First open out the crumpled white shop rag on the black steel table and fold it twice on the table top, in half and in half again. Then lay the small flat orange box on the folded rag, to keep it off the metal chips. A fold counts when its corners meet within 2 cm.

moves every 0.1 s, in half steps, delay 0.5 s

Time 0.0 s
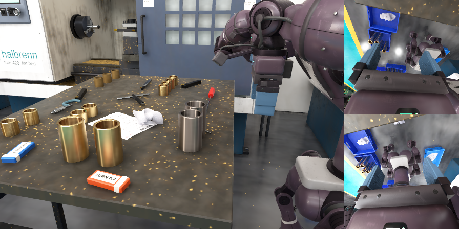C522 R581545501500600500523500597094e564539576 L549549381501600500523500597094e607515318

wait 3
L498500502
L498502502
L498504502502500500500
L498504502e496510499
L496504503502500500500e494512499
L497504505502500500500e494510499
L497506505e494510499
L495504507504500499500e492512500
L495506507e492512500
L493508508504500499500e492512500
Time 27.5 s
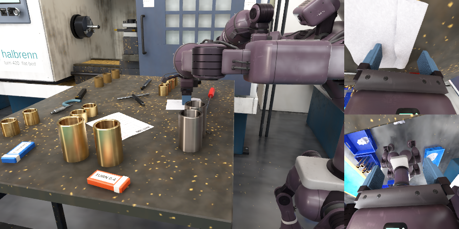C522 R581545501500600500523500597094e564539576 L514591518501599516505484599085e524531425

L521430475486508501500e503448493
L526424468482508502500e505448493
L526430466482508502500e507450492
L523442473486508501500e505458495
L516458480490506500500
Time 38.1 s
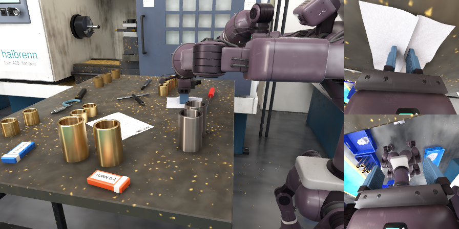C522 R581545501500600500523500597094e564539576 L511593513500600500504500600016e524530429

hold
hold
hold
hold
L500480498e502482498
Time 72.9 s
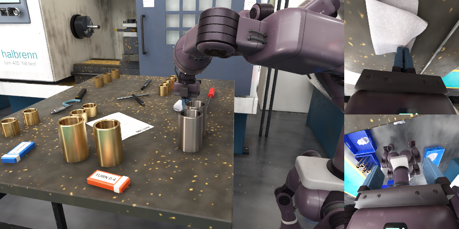C522 R581545501500600500523500597094e564539576 L513591485503600499596497472003e525511406

hold
L502502500500500500510
L506502499
L507502496498500498509
L511500496
L511502496500500500500
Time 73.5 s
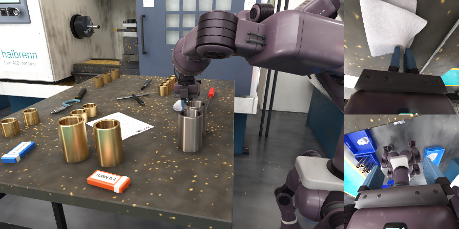C522 R581545501500600500523500597094e564539576 L514592485505600499596495472012e525512406

L511502496
L510498498
L506488499500500502500
L502476500501500504500
L500466500501500506500
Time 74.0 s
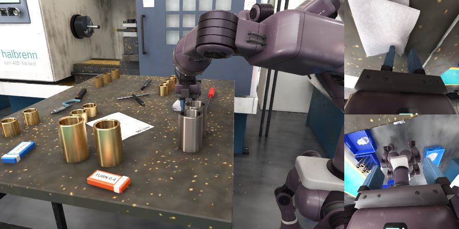C522 R581545501500600500523500597094e564539576 L516592484505600498596495472031e525511406

L499464504501498506540e506474499
L492464510501498504540e505476505
L485462515500498502540e504480509
L479456519500496500540e505482513
L476454523500494500538
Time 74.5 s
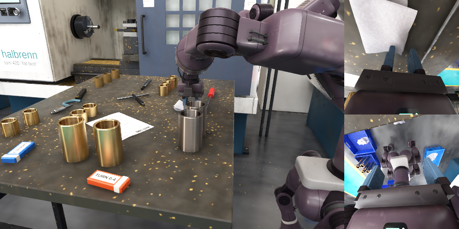C522 R581545501500600500523500597094e564539576 L517588484503600499596497472031e526509404

L476456523500494500500
L480468521500496500500
L486482511
hold
L502498500
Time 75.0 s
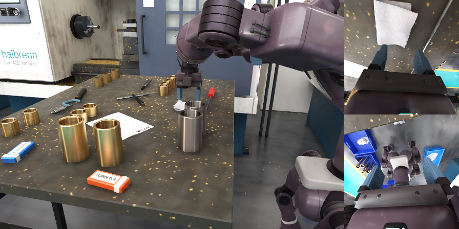C522 R581545501500600500523500597094e564539576 L514578487500600500597500475071e527503407

hold
hold
hold
hold
hold
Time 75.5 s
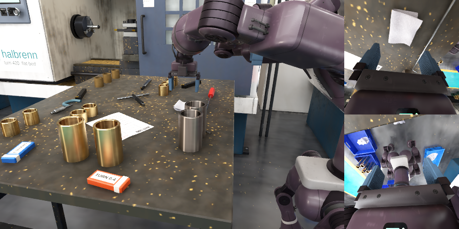C522 R581545501500600500523500597094e564539576 L510572491500600500597500477094e527502409

L491488475500490500500
L483474448500480500500
L473458420500472500500e516472431
L470452404500464500480e523472415
L465454391500460500500e529476406
R500500498 L461460383500458500500e533484405
L458474380500458500500e536492407
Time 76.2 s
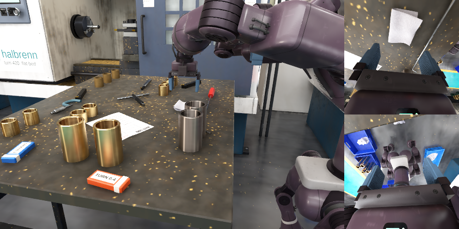C522 R581546501500600500523500597094e564539576 L509570487500600500598500482094e528501404

L458486380500456500500e537498413
L458496378500456502500e538506416
L458496378500458502500e539510422
L458496376500458502500e539510431
L458498378500458502500e538512437
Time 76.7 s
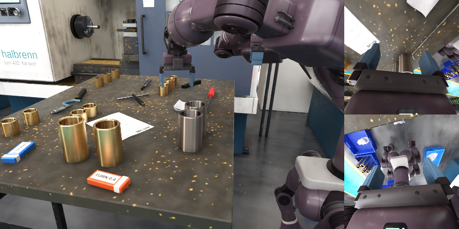C522 R581545501500600500523500597094e564539576 L500559460499600500599501516090e536495380

L458502378502456502500e537512443
L458498378502456502500
L460494378502458502500
L460500378500458502500
L457512382500462502500
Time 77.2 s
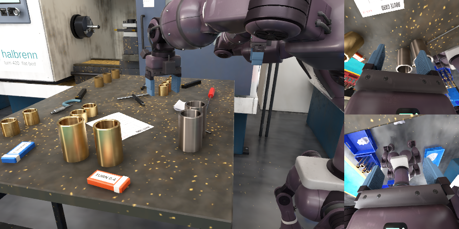C522 R581545501500600500523500597094e564539576 L489557428498600501585501553074e546498360

L459520390503466504500e512510481
L462532406503472505500
L462546418503478505500
L464560426501484506500
L465562432502486508500
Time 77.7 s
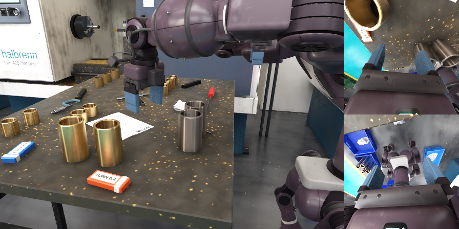C522 R581546501500600500523500597094e564539576 L477558393496600502555501583074e554502349

L472550447501490506500
L480536461503492504500
L488520480
L494508493500498502500
hold
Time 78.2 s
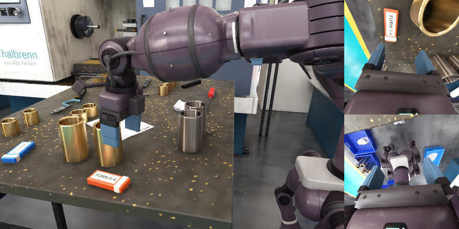C522 R581546501500600500523500597094e564539576 L468569372491600503539500592074e554507347

hold
hold
hold
L498526502500502500500
L497552505500504500500e486510511
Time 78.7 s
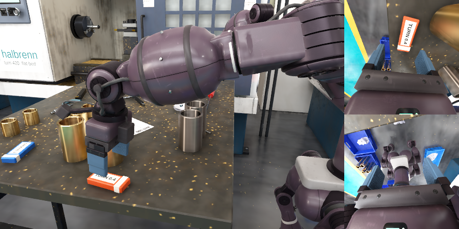C522 R581545501500600500523500597094e564539576 L464575365489599504534500594074e552509348

L495564505500504500500
L493554504
L494544501
L496536503500502500500
L498524502
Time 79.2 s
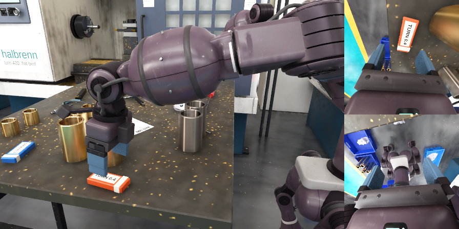C522 R581545501500600500523500597094e564539576 L464579366489599504535500594074e551511349

hold
hold
hold
L498500500500500500460
L498500500500500500460
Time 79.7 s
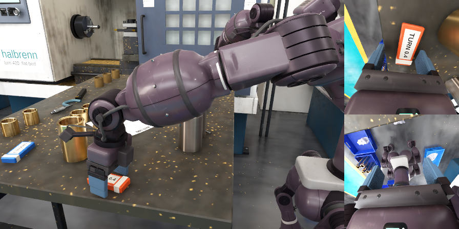C522 R581545501500600500523500597094e564539576 L463592367489599505537500593074e548515351

L500500500500500500460
hold
L500500500500500500460
L500500500500500500460
L500500500500500500490
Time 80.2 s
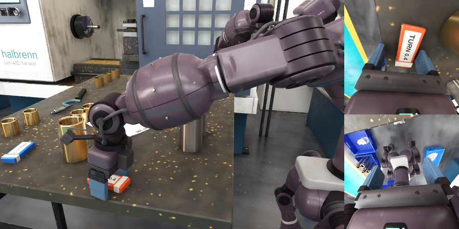C522 R581545501500600500523500597094e564539576 L462592367489599505537500593074e547515351

L500500500500500500490
L500500500500500500490
hold
hold
hold
